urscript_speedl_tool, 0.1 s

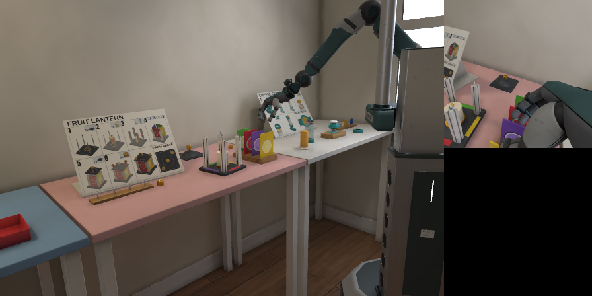R 187 236 1485, -40 85 -35, -66 0 75, 35, tips 15 22 124, 22 72 126, 4 72 125. Base. Camera 437, -1 24 97, 100 4 0

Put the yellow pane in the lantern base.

speedl(in_tool([-0.092, -0.003, 0.169, 0.00, 0.00, 0.00]), a=5)
rq_move(183)
set_thumb([0.000, 0.055, -0.001])
set_index([0.000, -0.069, 0.000])
set_middle([-0.001, -0.054, 0.004])
set_base([0.000, 0.000, 0.01])
